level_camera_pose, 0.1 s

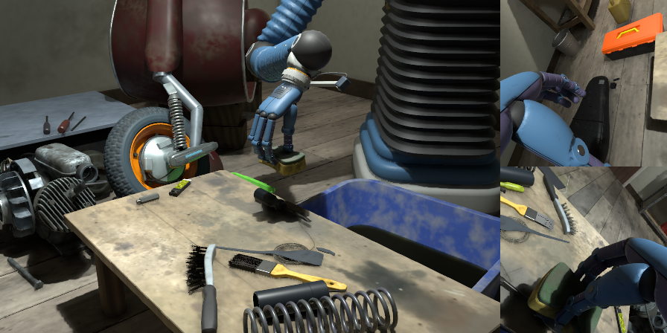R 63 395 1040, 0 100 -1, -77 -1 -64, 43, tips 15 8 144, 24 67 143, 6 65 142, -10 63 139. L 484 115 788, 0 100 0, 10 0 99, 116, tips 15 27 139, 23 -111 142, 6 -111 142, -11 -112 137. Camera 770, 0 38 93, 100 1 0
R516599510500600499423499436043t500500500i500500500m500500500r500500500 L621529447500600500510500599116t500500500i500500500m500500500r500500500

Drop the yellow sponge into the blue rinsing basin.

R528600518500600500423500436028t500505500i499496499m500498500r500497499
